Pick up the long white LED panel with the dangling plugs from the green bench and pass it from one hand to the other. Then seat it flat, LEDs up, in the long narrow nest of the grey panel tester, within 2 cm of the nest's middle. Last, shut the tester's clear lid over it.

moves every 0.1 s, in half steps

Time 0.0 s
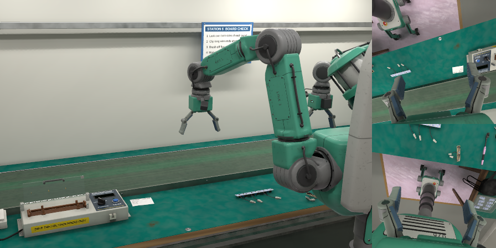C515 R625609644501600496593501536116e700529618 L514610626501600501406502466116e567528566

R504502498500500500497 L504500498500500500497
R500508504501494502500e499506519 L506506503500506500500
R496520514502488504491e503512542 L513514511502514499491
R491534525503478505500e503522567 L521522521504522498500
R485542535502470508492e501530581 L528528526504530498484
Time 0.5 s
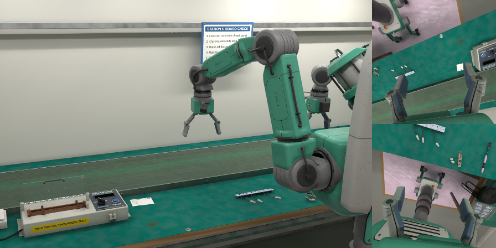C515 R623614648499600497588502548103e701531626 L517613629503600502403503478102e565528566

R484546541502466508500e497532573 L531532531504534495500
R485548543504466507494e492530559 L531534531504536495494
R485550540505464509500 L528534530505538497500
R485548540505464509494 L530534529504538495494
R486548544505464509500 L532532528504536495500
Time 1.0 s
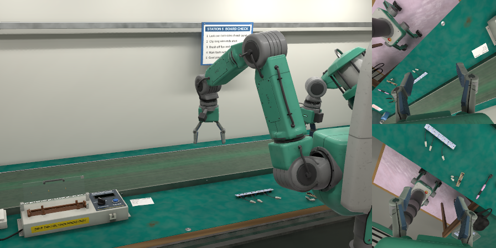C515 R618627660492600499567506574090e699540643 L524622638508600504401507513088e558531568

R484548545505464509494 L532532528507536496494
R486550544503464510500 L533534530507536496500
R486550542503464510494 L532534533504536495493
R486550542505464509500 L533532535504536495500
R486550542505464509494 L532530533504538495494
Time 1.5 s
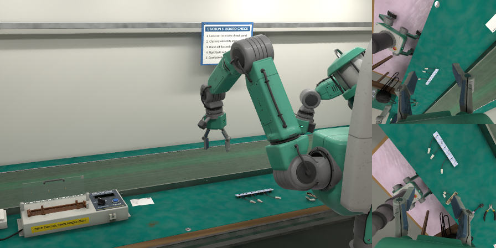C515 R612641673485599498537508592074e698551657 L532631647513599504412510546071e550535574

R485552540505466509500 L531532531505538497500
R484556541505466509494e495562553 L531534531507536496494
R482560542505464509500 L533534530504536495500
R485560543505464509494 L532534533504536495493
R486560544505464509500 L531532531505536497500
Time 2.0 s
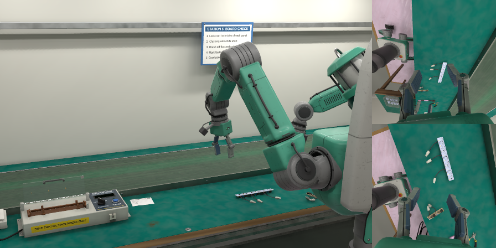C515 R607656685479598495504506600060e696567670 L540640656518598503433510574056e543541582

R487562546503464510494 L530530529506536494494
R486564544503464510500 L530530529506536494500
R484566545505466509495 L531532531504534495500
R484566545505466509500 L528528526504530498500
R484568545505466509497 L521520518504522498500
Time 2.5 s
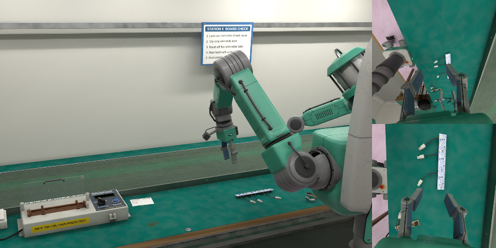C515 R601674698474596489470503595046e694588679 L547648664522598500459509591050e538549591

R487560539504472507500 L512512509504512498500
R491544525503478505500e487564509 L505504502502506499503
R495526512503486505500 L504500498500502500503
R499510503 L504500498500500500503
L504500498500500500503
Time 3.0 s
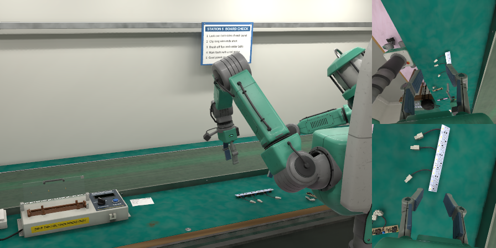C515 R599682703472595487457500590046e691602682 L547649665523597500463509593051e537551592

L503502496500500500497
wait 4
R504502498
L504500498
hold
hold
R503504496500500500503
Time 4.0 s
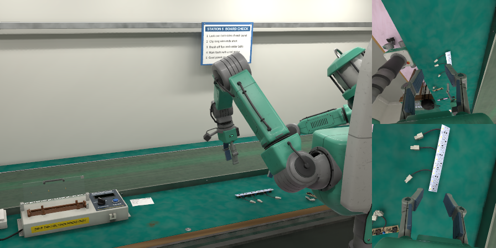C515 R599682703472595487457500590046e691602682 L548649665523597500463509593048e537551592

R494516494500500500503
R485530490500500500497
R483540489 L504502498
R483542489500500500496
R485536490
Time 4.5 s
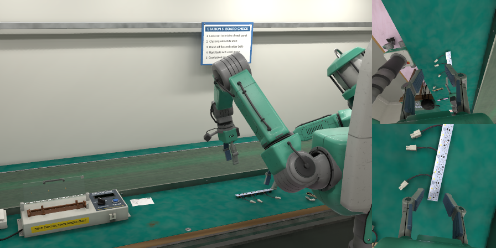C515 R594691701473595487457500590042e686607681 L548649665523597500463509593048e537551592

R489528492
R495518496
R499510498
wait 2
R504500498500500500460
R504500498500500500460
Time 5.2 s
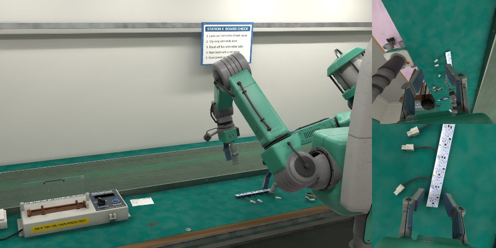C515 R593694700473595487457500590042e684609680 L548649665523597500463509593048e537551592

R504500498501500502460
hold
hold
R502500499500502500467
hold
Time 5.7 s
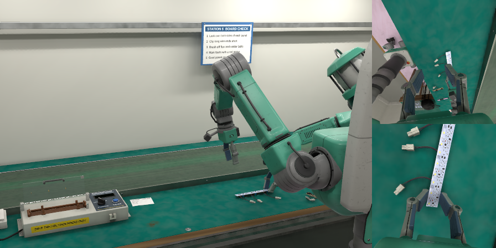C515 R593694700472595487458500591025e684609680 L548649665523597500463509593048e537551592

hold
hold
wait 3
R501476497
R496448493
R490420485503500501500e500456496
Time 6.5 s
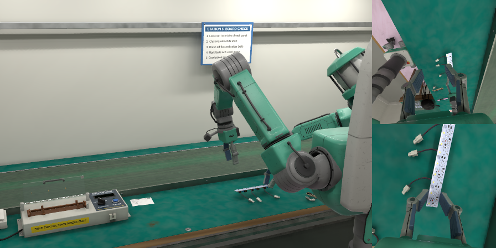C515 R592686699472595488458499591025e685605680 L548649665523597500463509593048e537551592

R479408475e494450489
R466408464503500501500e481450483
R453418453504500503500
R439438440504502503500
R431456433504502503500
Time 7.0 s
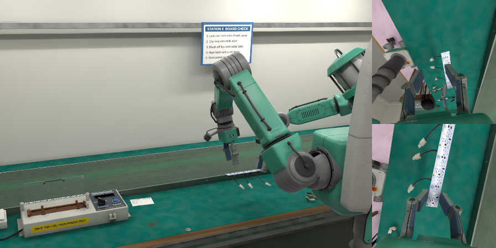C515 R580665687471595491459496591025e679591675 L548649665523597500463509593048e537551592

R429470429506502503500
R433480432
R446488443504500503500
R463492458502500504500
R484496479
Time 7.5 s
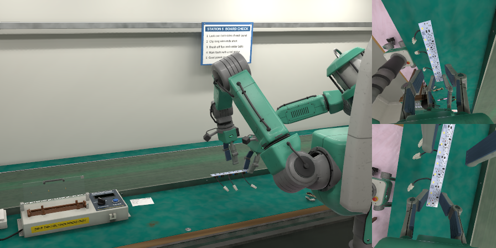C515 R565661673469595495460492591025e666587664 L548649664523597500463509593048e537551592

hold
hold
R504502498
hold
hold
B501503500
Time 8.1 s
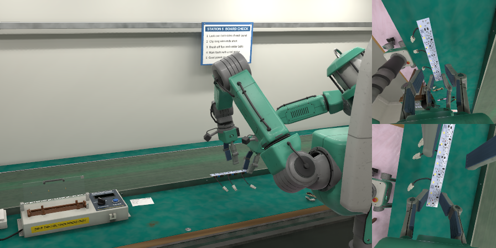C515 R565661673469595495460492591025e665587664 L548649665523597500463509593048e537551593

B503510501
B506521503
B509532505
L488504495502500499500 B512542506
B515550507
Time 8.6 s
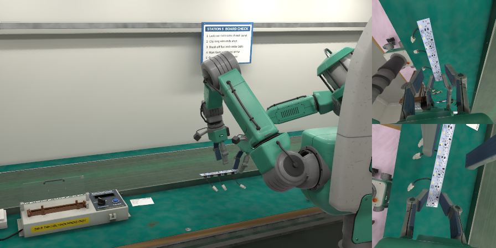C515 R551660671468595494458492591025e650587663 L534649663522597500462509592048e523551590

L493504495 B517557507
B518561508
B518563509
B518562509
B518560509
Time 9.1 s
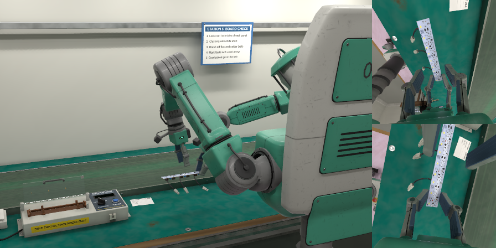C515 R512661665469595493456492589025e613587661 L496649656523597501459509591048e489551583

B517557509
B516553508
B513545506
B511536505
B508526504
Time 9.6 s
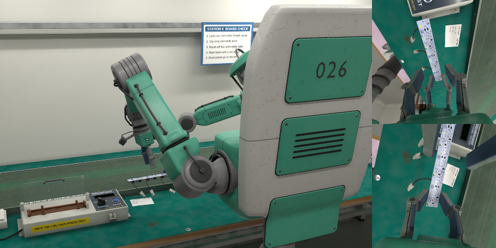C515 R483661659470595493453492588025e584586658 L467649650523597502457509590048e461550578

B504515502
L510498502
hold
hold
hold
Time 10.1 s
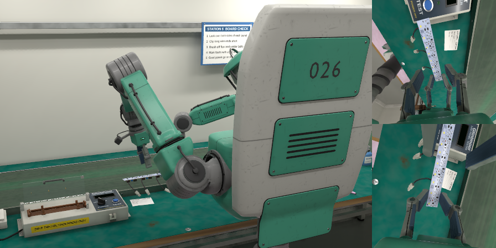C515 R479660659469595492453492588025e581586659 L463649650522597502457508590048e458550577

hold
hold
hold
hold
hold
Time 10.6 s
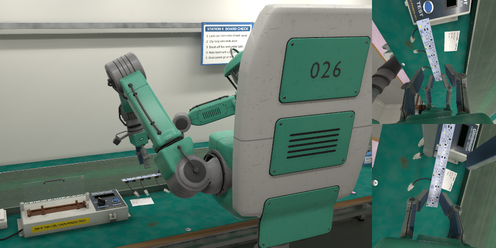C515 R478661658469595492453492588025e579587657 L462649649523597502456509590048e457551576

hold
L505516498500500500497
L507534497500500500495
L507544497
L506542499500498500504
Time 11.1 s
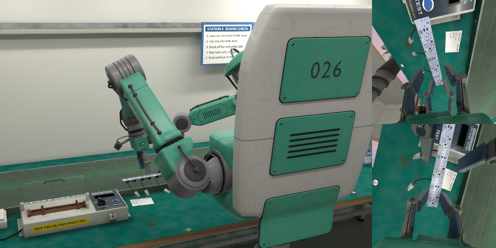C515 R478661659469595492453492588025e579587658 L463655649523597502457509590048e456553579

L509536500
L509528500
L506518499
L504510498
hold
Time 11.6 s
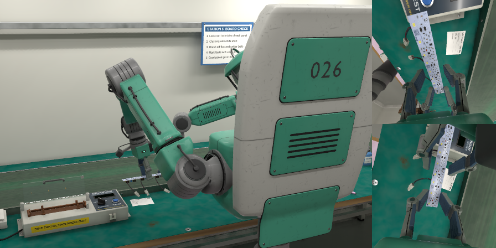C515 R478661659469595492453492588025e579587658 L464661649523597502456509589042e456556582

L504500498
L504500498501500502460
L504500498501500502460
L502500499500500500460
hold
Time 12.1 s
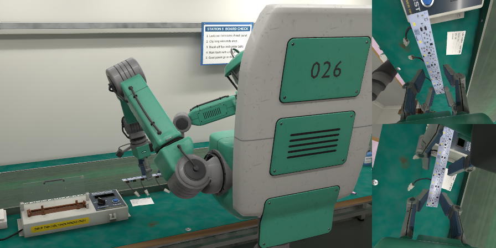C515 R478661659469595492453492588025e579587658 L464661649523597502456509589038e456555582

L502500499500500500462
hold
L504500498
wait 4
R502502499500500500521
hold
hold
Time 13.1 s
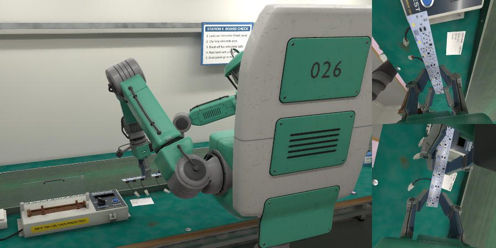C515 R478661659469595492453492588026e579587658 L464661649523597502456509589025e456555582

R504500498
hold
hold
R508488498 L493500494
R518466501 L474500486503500501500
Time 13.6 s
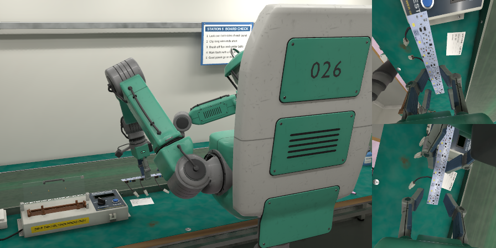C515 R479659659469595492453492588046e580586658 L462661649523597502456509589025e456555581

R538446502 L453500473
R563436504 L432500463503502501500
R587440507 L420500455503502503500
R603450510e594448527 L415498453503502503500
R610460509e598458528 L415498453503502503500
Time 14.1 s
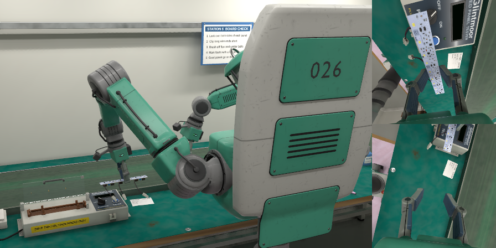C515 R499644660469595493453491588046e598571662 L442661638522597505457505590025e446556570

R610466509e598464521 L413500454503502503500
R595474505e583472513 L413502454504502505500
R572482503e561484507 L413504454
R544490500 L412504457502502504500
R520498500 L411508459503502503500
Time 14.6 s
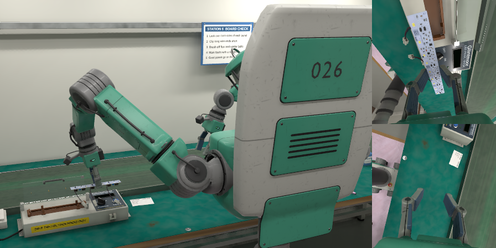C515 R517638662468595493453491588046e618563665 L420661627520598508458501591025e435561557

R506502499 L410510462
L409512465501500502500
L411516468502500504500
L416516470
L431514474
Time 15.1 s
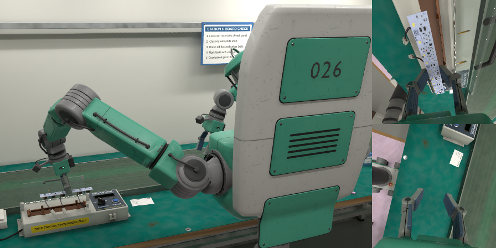C515 R518638662469595492453492588046e619563665 L393665617519598510459499591025e427571550

L449510479501500502500
L472506486
L490502493501502502500
hold
hold
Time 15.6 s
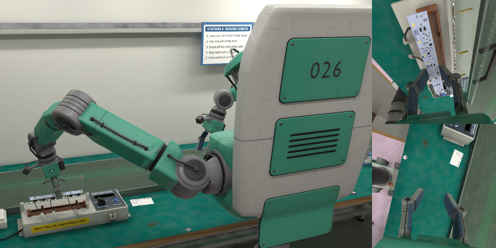C515 R518638662469595492453492588046e619563665 L387667615518598510460498592025e425575549

hold
L502518505503498501500
L500534513505498502500
L497540512508500503500
L498534510508500503500
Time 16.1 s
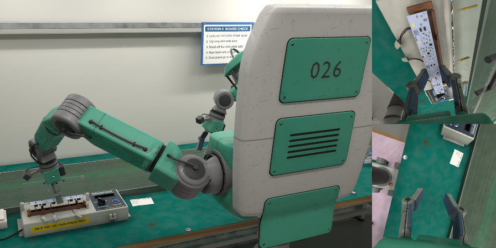C515 R518638662469595492453492588046e619563665 L387674617517598514459494591025e424578550

L500526504508500503500
L503522501506500504500
L504520500506500504500
L504518498506498504500
L503512497
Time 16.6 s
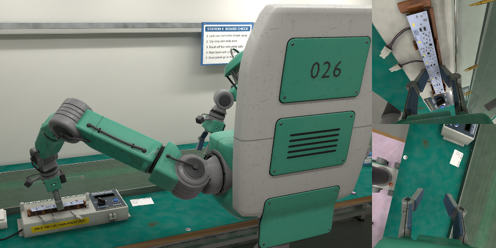C515 R518638662469595492453492588046e619563665 L386679618514597519459488590025e422581549

hold
hold
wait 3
L501500497
hold
hold
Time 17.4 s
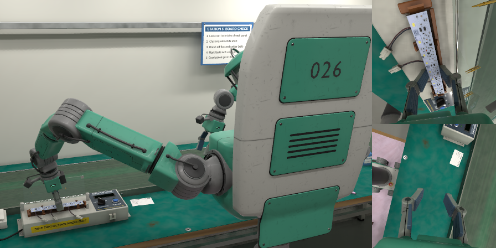C515 R518638662469595492453492588046e619563665 L386679618514597519459488590025e422581549

hold
L504500498500500500515
L504500498500500500508
hold
hold
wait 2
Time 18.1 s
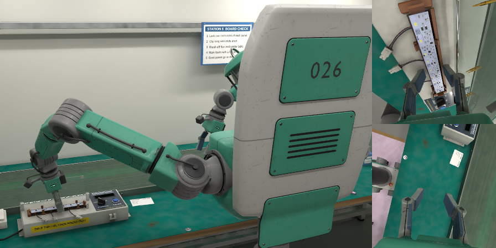C515 R518638662469595492453492588046e619563665 L386680618514597519459488590040e422581549

hold
hold
hold
hold
L500488496
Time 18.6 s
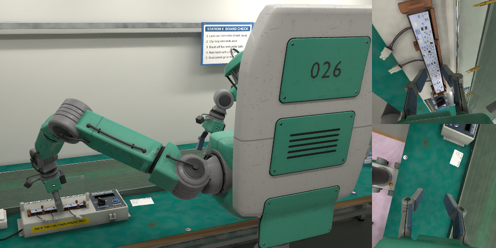C515 R518638662469595492453492588046e619563665 L386680618514597519459488590033e422581549

L498470492
L497446488
L495424489496500502503
L496410495491500504494
L501406506484500507500
